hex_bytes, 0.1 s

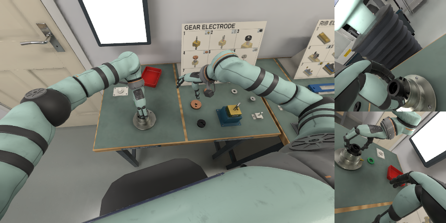R 95 453 369, 0 100 0, -79 0 62, 81, tips 13 -10 103, 20 89 104, 6 89 105. L -103 524 308, 2 100 -3, -40 4 92, 40, tips 13 -13 105, 20 -66 105, 6 -66 105. Base. Head -17 56. Camera 1426, 1 86 51, 100 -2 0

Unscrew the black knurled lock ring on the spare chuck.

8008008008008008000008008008008008008008008008007FE8078057F7815AD7807800800800800800800800800800800800800800800
